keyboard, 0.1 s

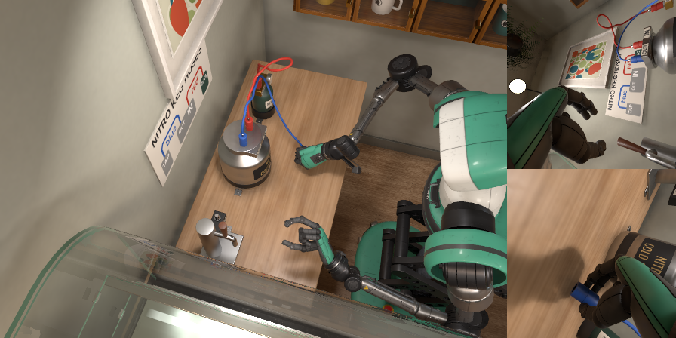R 113 1391 844, -23 61 76, -78 36 -52, 21, tips 16 28 124, 23 64 125, 6 63 125, -10 40 65, -22 40 59. L 36 1220 474, -99 -7 13, -14 70 -70, 42, tips 15 -18 125, 23 -75 126, 6 -75 126, -10 -40 66, -21 -39 60. Base. Camera 1441, -4 87 49, 100 5 0

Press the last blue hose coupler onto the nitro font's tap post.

R> r8 s1 x16 thumb 0 3 -2 index 0 -1 0 middle 0 -2 -1 little 0 1 -1 L> x1
